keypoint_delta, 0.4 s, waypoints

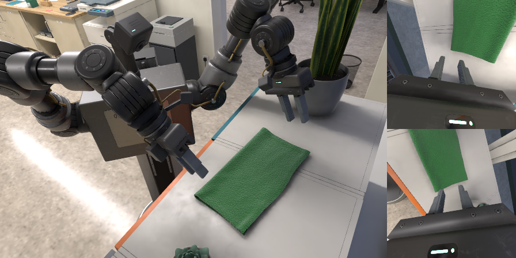R -44 436 379, 51 84 -17, 56 -47 -68, 33. L 211 438 530, 30 91 -28, -56 40 72, 33. Camera 1692, -7 64 76, 99 11 0

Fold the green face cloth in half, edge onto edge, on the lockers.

done
